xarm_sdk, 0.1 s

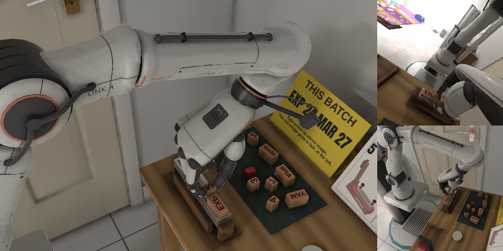R 500 12 859, 0 0 -100, -100 1 0, 6, tips 19 47 176, 22 84 177, 9 64 89, -15 61 79, -31 59 72. Base. Camera 228 -416 1528, 33 63 -71, 88 -47 0
arm.set_servo_cartesian([499.7, 11.7, 858.9, 179.9, 0.2, -90.5])
arm.set_gripper_position(38)
arm.move_thumb(18.6, 46.7, 176.4)
arm.move_index(22.3, 84.5, 177.2)
arm.move_middle(9.4, 63.6, 89.1)
arm.move_ring(-14.7, 61.2, 79.1)
arm.move_little(-31.2, 59.5, 71.8)
base.move(0.0, 0.0, 0.0)

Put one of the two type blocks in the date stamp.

arm.set_servo_cartesian([498.3, 10.0, 857.1, 179.8, 0.1, -94.5])
arm.set_gripper_position(0)
arm.move_thumb(20.4, 60.2, 172.5)
arm.move_index(24.3, 71.2, 172.7)
arm.move_middle(9.2, 63.4, 89.0)
arm.move_ring(-15.0, 61.7, 78.7)
arm.move_little(-30.4, 59.0, 72.1)
base.move(0.2, 0.0, 0.0)
